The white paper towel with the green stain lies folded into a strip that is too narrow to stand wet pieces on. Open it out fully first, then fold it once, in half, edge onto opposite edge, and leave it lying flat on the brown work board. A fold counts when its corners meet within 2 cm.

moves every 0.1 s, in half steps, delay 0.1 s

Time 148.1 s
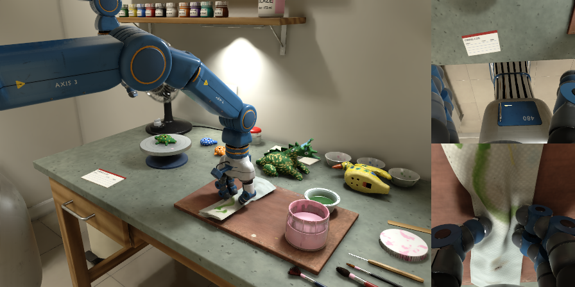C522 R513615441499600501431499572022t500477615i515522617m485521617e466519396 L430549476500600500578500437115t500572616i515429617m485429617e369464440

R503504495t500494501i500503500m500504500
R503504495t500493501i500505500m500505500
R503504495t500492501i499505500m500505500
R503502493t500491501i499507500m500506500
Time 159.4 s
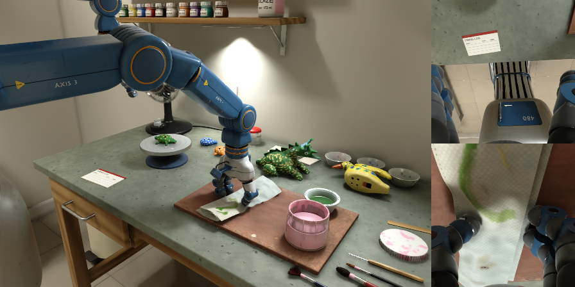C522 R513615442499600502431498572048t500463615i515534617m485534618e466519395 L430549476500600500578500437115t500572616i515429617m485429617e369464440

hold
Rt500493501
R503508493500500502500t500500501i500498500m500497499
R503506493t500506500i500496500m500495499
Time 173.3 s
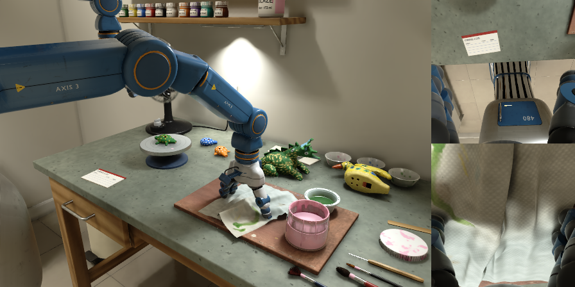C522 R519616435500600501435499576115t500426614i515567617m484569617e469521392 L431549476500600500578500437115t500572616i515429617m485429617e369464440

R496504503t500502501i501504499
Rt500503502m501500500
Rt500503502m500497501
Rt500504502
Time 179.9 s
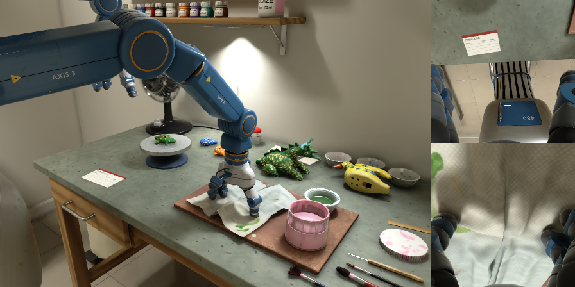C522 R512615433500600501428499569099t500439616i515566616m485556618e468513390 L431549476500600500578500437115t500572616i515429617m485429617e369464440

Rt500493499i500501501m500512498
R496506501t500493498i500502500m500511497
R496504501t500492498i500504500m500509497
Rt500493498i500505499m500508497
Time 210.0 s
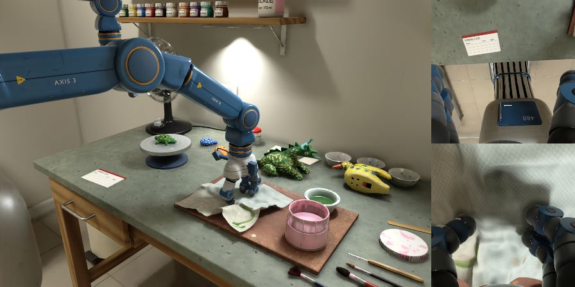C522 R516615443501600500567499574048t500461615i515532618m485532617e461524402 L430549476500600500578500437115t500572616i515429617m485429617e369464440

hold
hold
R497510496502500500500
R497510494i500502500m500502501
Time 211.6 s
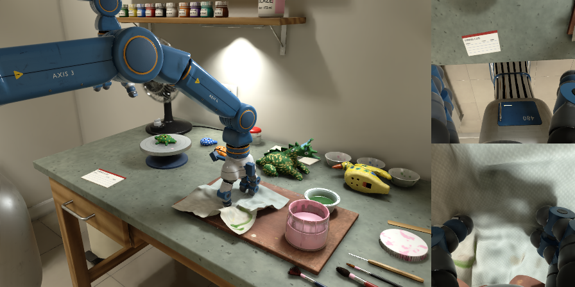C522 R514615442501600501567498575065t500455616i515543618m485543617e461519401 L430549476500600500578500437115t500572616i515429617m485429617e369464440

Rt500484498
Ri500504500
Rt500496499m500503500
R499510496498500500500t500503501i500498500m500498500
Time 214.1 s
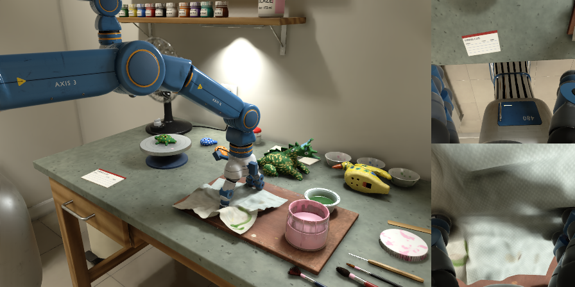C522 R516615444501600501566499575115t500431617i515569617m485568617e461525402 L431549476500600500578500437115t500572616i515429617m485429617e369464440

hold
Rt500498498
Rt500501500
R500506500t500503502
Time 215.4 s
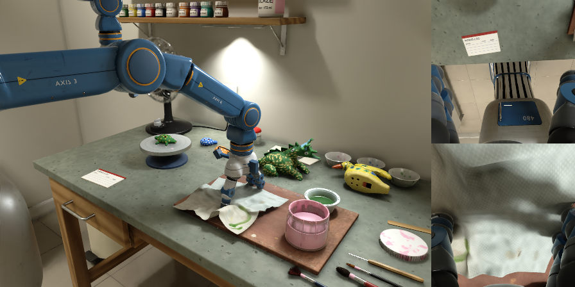C522 R516613444501600501567499575110t500434618i515567618m485567618e461522401 L431549476500600500578500437115t500572616i515429617m485429617e369464440

R486464488i500489500m500490499e491452506
R481474487i500488500m500489500
R477482484t500499499i500488500m500488500
R472488483i500488500m500488500
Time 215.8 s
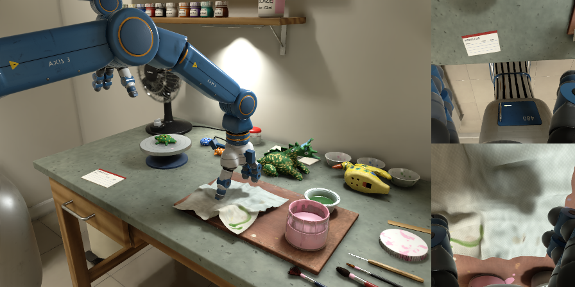C522 R513606441501600501567498575102t500429616i515553618m485555617e459511402 L431549476500600500578500437115t500572616i515429617m485429617e369464440

R470490483i500488500m500488500
R469492483498500502500i500488500m500488500
R468494481i500488500m500488500
R469494483i500492500
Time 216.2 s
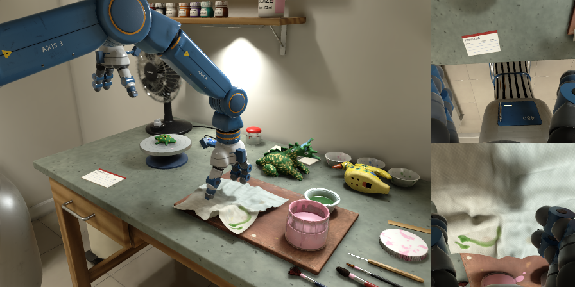C522 R507603438501600501567499575089t500429616i515541618m485542617e457502401 L431549476500600500578500437115t500572616i515429617m485429617e369464440

R470492483t500507502i500498499m500498499
R469492483t500503500i500498500m500498500
R468492481t500508500i500497500m500496500
R468492481t500510499
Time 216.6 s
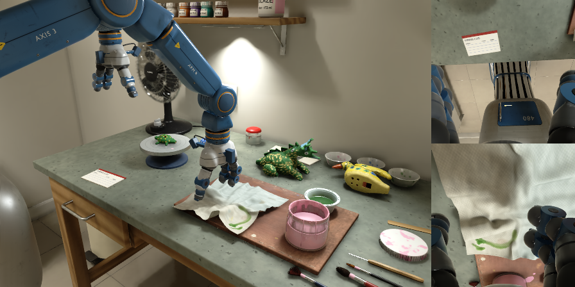C522 R500602434500600501567499575079t500433617i515534617m485535617e454495400 L431549476500600500578500437115t500572616i515429617m485429617e369464440

R469492483t500511499i500497500
R470492483t500511500
R469492483t500511500
R469492483t500512500
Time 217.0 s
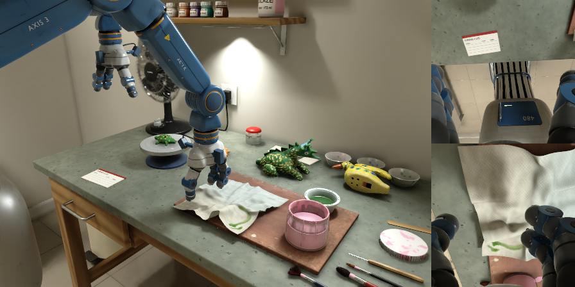C522 R493600430500600501567499575065t500443616i515531617m485531617e451489399 L431549476500600500578500437115t500572616i515429617m485429617e369464440

R470494483t500511500
R482496491t500511500
Rt500512500
Rt500512500
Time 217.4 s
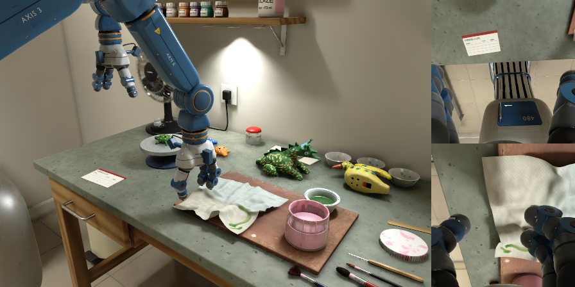C522 R488599427500600501567499575053t500456616i515531617m485531617e449484398 L431549476500600500578500437115t500572616i515429617m485429617e369464440

Rt500503499i500497499m500497499
Rt500506498i500494498m500494498
R500500498500496500500t500498500i500506500m500506500
R504502497500482500500t500492501i500513501m500513501
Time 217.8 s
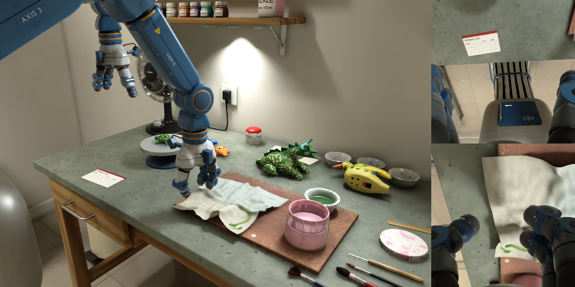C522 R488599427500600501567499575042t500464616i515529617m485529617e449484398 L431549476500600500578500437115t500572616i515429617m485429617e369464440

R508504497500470500500t500486501i500520501m500519501
R510506498500464500500t500482500i500521500m500521500
R510506498500464500500t500482500i500520500m500520500
R508506497500464500500
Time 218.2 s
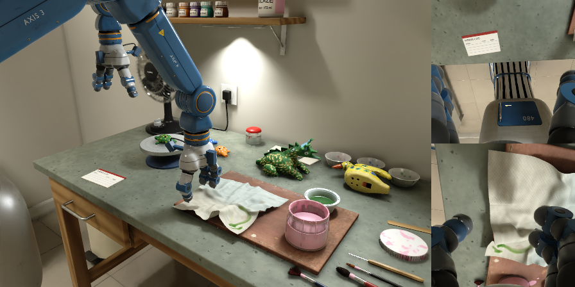C522 R489600427500600500551500586067t500454616i515543618m485543618e452485396 L431549476500600500578500437115t500572616i515429617m485429617e369464440

R508506497500464500500
R510506498500464500500
R508506499500464500500
R508506497500464500500
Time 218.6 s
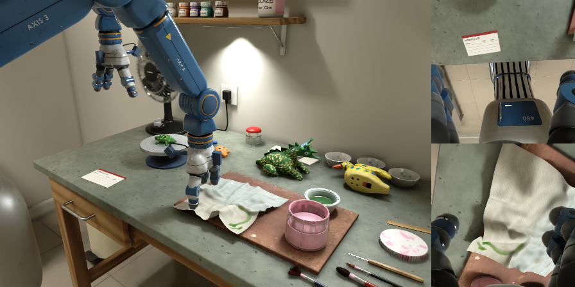C522 R491602426500600500525500597092t500442616i515557618m485557618e455487394 L431549476500600500578500437115t500572616i515429617m485429617e369464440

R508506497500464500500
R509506496500464500500
R509506496502464500500
R508506499502466500500
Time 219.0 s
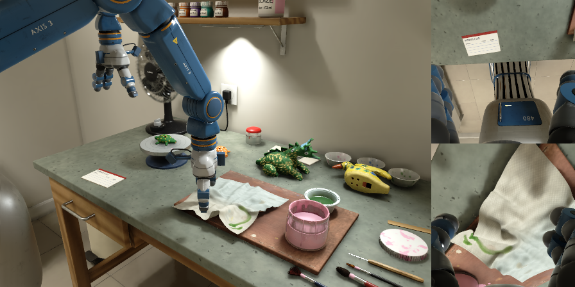C522 R493603426500600500498500600093t500441616i515557618m485557618e458489392 L431549476500600500578500437115t500572616i515429617m485429617e369464440

R508506499500466500500
R508506497500464500500
R509506496500464500500
R508506499500464500500
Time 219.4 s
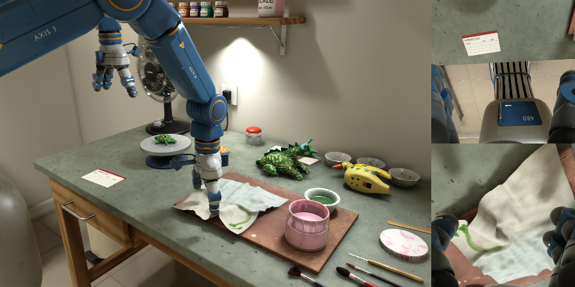C522 R495605425500600501471499596093t500441616i515557618m485557618e461491389 L431549476500600500578500437115t500572616i515429617m485429617e369464440

R508506497500464500500
R508506497500464500500
R508506499502464500500
R508506499502466500500
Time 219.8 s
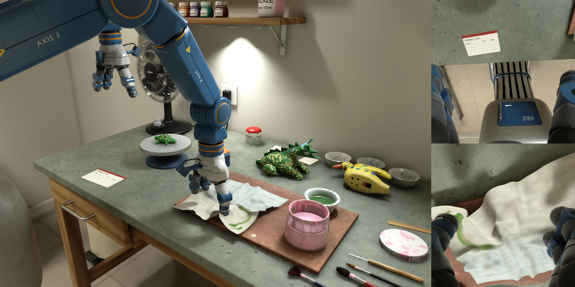C522 R497606425499600500445499584093t500441616i515557618m485557618e464493387 L431549476500600500578500437115t500572616i515429617m485429617e369464440

R508506497500466500500
R509506496500464500500
R508508499500468500500
R504518497500482500500
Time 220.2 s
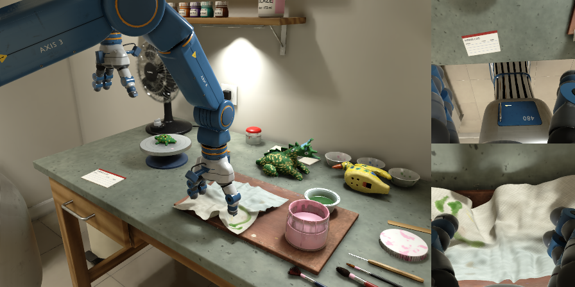C522 R499608425499600501425499566093t500441616i515557618m485557618e466496384 L431549476500600500578500437115t500572616i515429617m485429617e369464440

R500526500
R500526500
R500522500
R500518498
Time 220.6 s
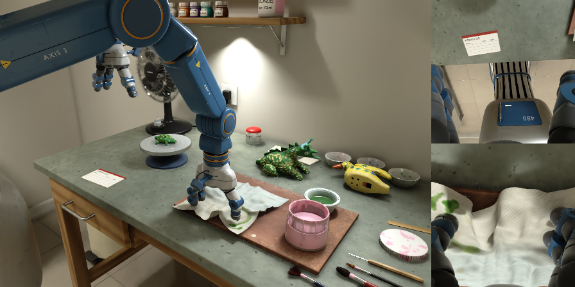C522 R499613425499600501420499560093t500441616i515557618m485557618e468500385 L431549476500600500578500437115t500572616i515429617m485429617e369464440

R500512498
R500508498
R500508498t500497500i500502500m500502500
R502508498t500496499i500503500m500503500
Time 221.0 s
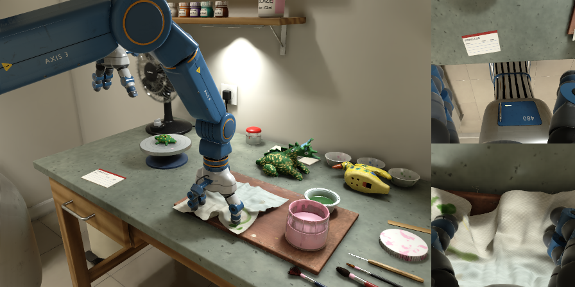C522 R499615425499600501420499560093t500441616i515558618m485558618e468502385 L430549476500600500578500437115t500572616i515429617m485429617e369464440

R503508495t500494499i500506500m500505500
R503508495t500493499m500505500
R503508495t500492499i499507499m500506499
R503508495t500491499i499506499m500506499
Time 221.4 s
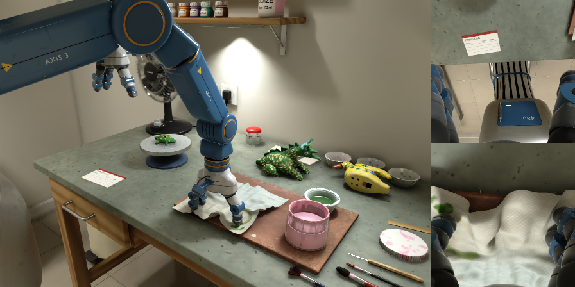C522 R500615424499600501420499560100t500439616i516561618m485561618e469502385 L430549476500600500578500437115t500572616i515429617m485429617e369464440

R505508495t500491498i499507498
Rt500491498i500504500m500504500
R503506493i500501500m500501500
Ri500499501
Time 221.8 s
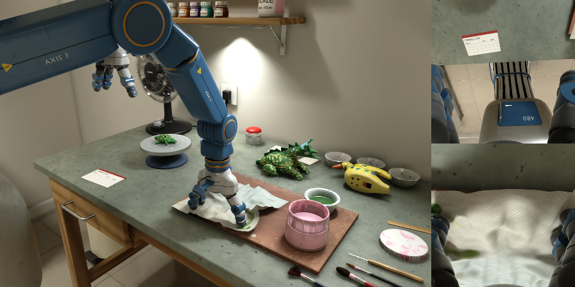C522 R501616424500600500420500560114t500431615i515568617m485567617e468502385 L430549476500600500578500437115t500572616i515429617m485429617e369464440

Rt500496499i500500501m500502501
hold
Ri501502501m500504500
Rt500499499i501502500m500504499
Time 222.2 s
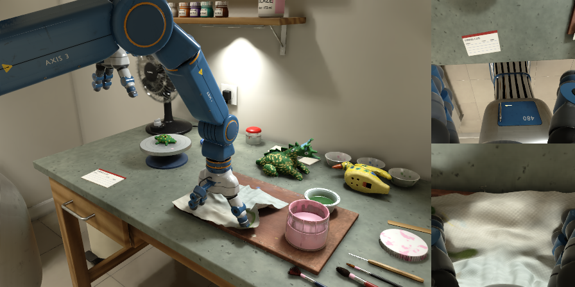C522 R501616423499600501420499560115t500425614i515569617m485568618e469502384 L431549476500600500578500437115t500572616i515429617m485429617e369464440

R498504498t500501500m500504499
Rm500504499
R498504500t500502501
Rt500502501m501502499
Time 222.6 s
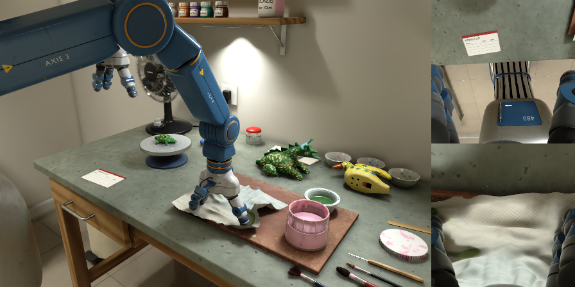C522 R501616423499600501420498560115t500425613i515571617m485571617e469503384 L431549476500600500578500437115t500572616i515429617m485429617e369464440

Rt500504501
R498502500t500505502m501500499
R498494498t500507503m500500499e493492507
R496480499t500505504i500497501m500496500e491482506
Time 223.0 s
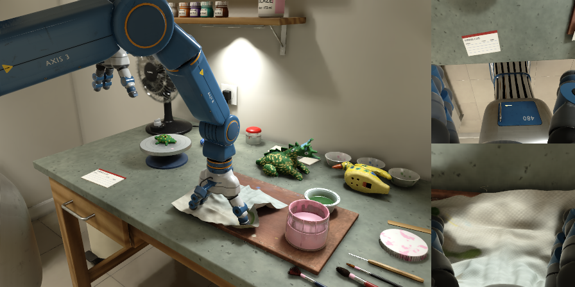C522 R501616423499600501420499560115t500427614i516571617m485572617e469503384 L431549476500600500578500437115t500572616i515429617m485429617e369464440

R496460501t500506503m500497501e491468494
R497442496t500507502i500495502m500495501
R489434486t500499499i499500500m500502499
R480432477t500502498i500495499m500497498
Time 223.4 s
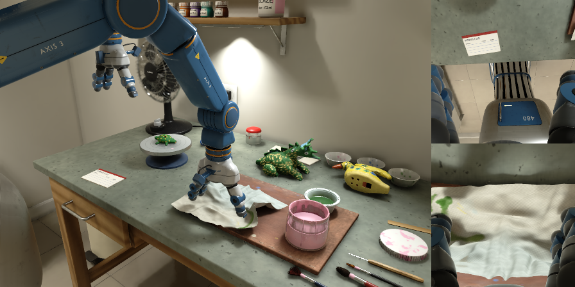C522 R501606422499600501420499560110t500435618i516568618m485567619e467496383 L431549476500600500578500437115t500572616i515429617m485429617e369464440

R471428477t500506498i500490499m500492498
R470436481t500510499i500490499m500490499
R482464489t500511499i500490499m500490499
R495490497t500506500i500496500m500496500
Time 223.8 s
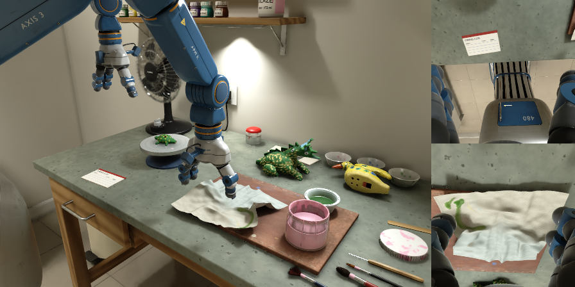C522 R495592418499600501420499560096t500441616i515559618m485559618e462482377 L430549476500600500578500437115t500572616i515429617m485429617e369464440

Rt500504500i500497500m500496500
Rt500502500i500498500m500497500
Rt500503500i500496500m500495500
Ri500495500m500495500
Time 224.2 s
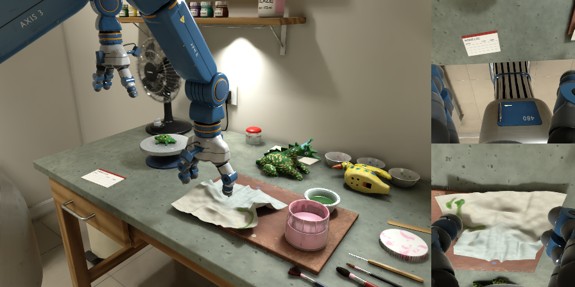C522 R495592418499600501420499560086t500446616i515555618m485555617e462481377 L431549476500600500578500437115t500572616i515429617m485429617e369464440

Rt500505500
R500500500500504500500t500502500i500498500
R500504500502516500500t500507500i500494500m500493500
R498510500504528499500t500511500i500489500m500488500
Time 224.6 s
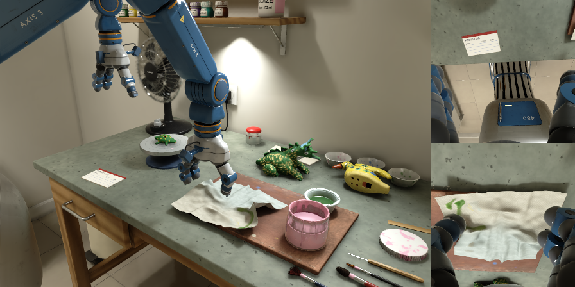C522 R495592418499600501422499562079t500449616i515551617m485551617e462481377 L431549476500600500578500437115t500572616i515429617m485429617e369464440

R498514500504536501500t500512500i500488500m500488500
R498514500504536501500t500512500i500488500m500488500
R500514500506536501500t500511500i500488500m500488500
R500514500506536501500t500503500i500498500m500498500
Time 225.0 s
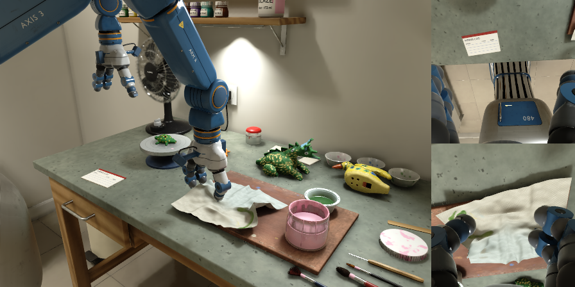C522 R495595418499600504440496580055t500461616i515539618m485539618e462482378 L431549476500600500578500437115t500572616i515429617m485429617e369464440

R498514498504536501500t500505499i500496499m500495499
R498514498504536499500t500503500i500496500m500496500
R498514500504536499500t500503499i500497499m500497499
R500514500504536501500t500505499i500496499m500496499
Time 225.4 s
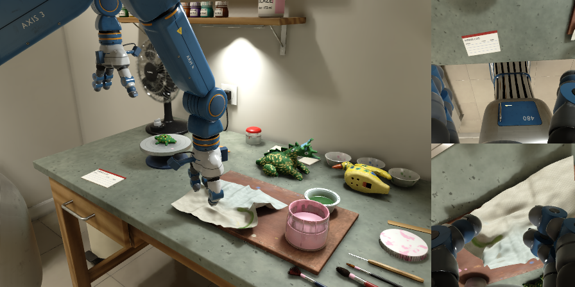C522 R495599418501600508465493593044t500467616i515534617m485533617e462483379 L431549476500600500578500437115t500572616i515429617m485429617e369464440

R500514498506536501500t500500501i500499500m499500500
R498514498506536501500t500502500i500498500m500498500
R498514498504536501500t500499501i500499501m500500501
R498514500504536499500t500499500
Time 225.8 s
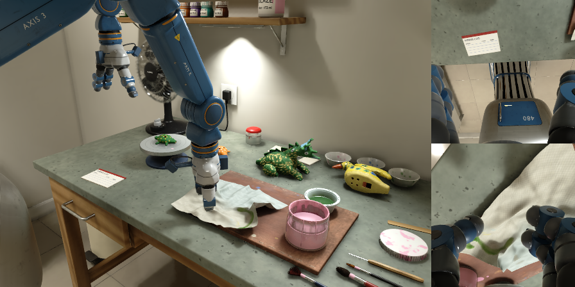C522 R494602418503599512492489599041t500468616i515532617m485531617e462484381 L431549476500600500578500437115t500572616i515429617m485429617e369464440

R498514500504536499500
R500514500506536501500
R500514500506536501500
R500514498504536501500
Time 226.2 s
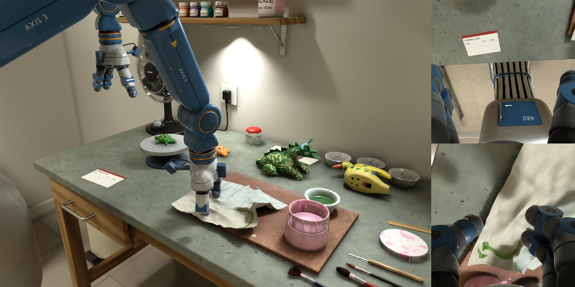C522 R494605418506599514520485597042t500467616i515532618m485532618e461485383 L431549476500600500578500437115t500572616i515429617m485429617e369464440

R498514500504536501500
R498514500504536501500
R498514498504536499500
R498516498504532499500
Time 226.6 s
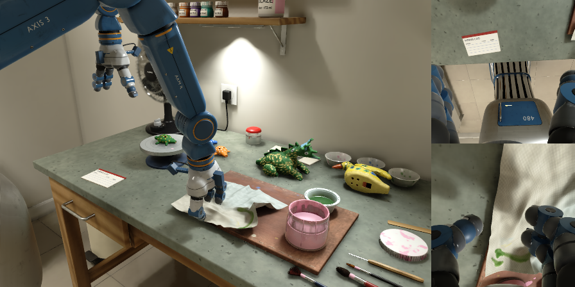C522 R494608418509598515546482587042t500467616i515532618m485532618e461487386 L431549476500600500578500437115t500572616i515429617m485429617e369464440

R498518500504520499500
R500520500
R500522500
R500520500
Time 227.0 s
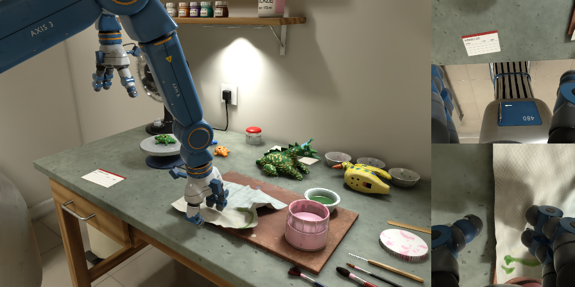C522 R494613418512598516556480580042t500467616i515532618m485532618e461490388 L431549476500600500578500437115t500572616i515429617m485429617e369464440

R500514498
R500510498
R500508500
hold
